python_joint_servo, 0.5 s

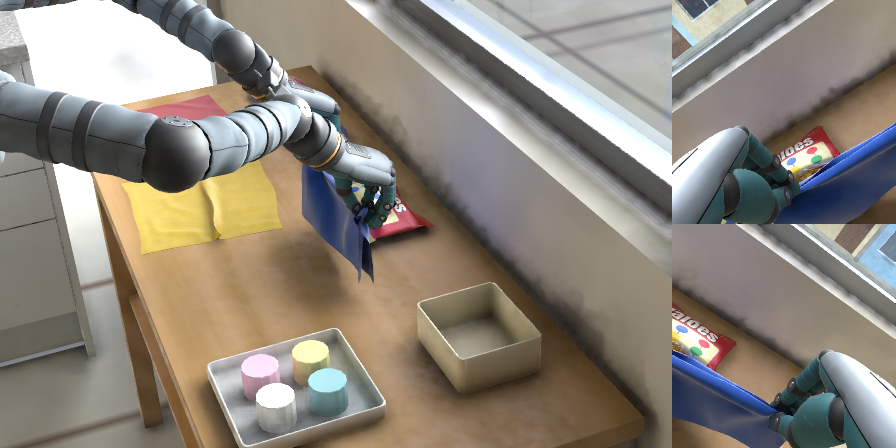R joints 77 38 -97 84 47 -48 67, 575 -137 137, 4 10 -99, 100 -1 4, 0, tips 16 39 125, 22 50 126, 5 48 125, -13 47 122, -28 49 109. L joints 83 23 -106 79 48 -49 81, 575 41 136, 3 -12 -99, -100 0 -3, 0, tips 12 -45 123, 22 -46 124, 3 -49 125, -12 -47 122, -28 -49 110. Torso joints 809. Camera 111 -1394 940, 27 81 -52, 93 -35 -6
right.servo_j([1.348, 0.671, -1.686, 1.466, 0.824, -0.832, 1.169])
right.gripper.move(0.000)
right.move_thumb(0.016, 0.039, 0.125)
right.move_index(0.022, 0.050, 0.126)
right.move_middle(0.005, 0.048, 0.125)
right.move_ring(-0.013, 0.047, 0.122)
right.move_little(-0.028, 0.049, 0.109)
left.servo_j([1.453, 0.395, -1.858, 1.377, 0.833, -0.858, 1.416])
left.gripper.move(0.000)
left.move_thumb(0.012, -0.045, 0.123)
left.move_index(0.022, -0.046, 0.124)
left.move_middle(0.003, -0.049, 0.125)
left.move_ring(-0.012, -0.047, 0.122)
left.move_little(-0.028, -0.049, 0.110)
torso.move(0.809)

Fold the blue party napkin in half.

right.servo_j([1.346, 0.671, -1.686, 1.466, 0.826, -0.826, 1.160])
right.move_thumb(0.019, 0.070, 0.109)
right.move_index(0.019, 0.032, 0.118)
right.move_middle(0.005, 0.040, 0.121)
right.move_ring(-0.013, 0.048, 0.122)
right.move_little(-0.028, 0.050, 0.109)
left.servo_j([1.450, 0.397, -1.859, 1.375, 0.829, -0.855, 1.416])
left.move_thumb(0.018, -0.070, 0.110)
left.move_index(0.018, -0.030, 0.117)
left.move_middle(0.004, -0.041, 0.121)
left.move_little(-0.028, -0.050, 0.109)
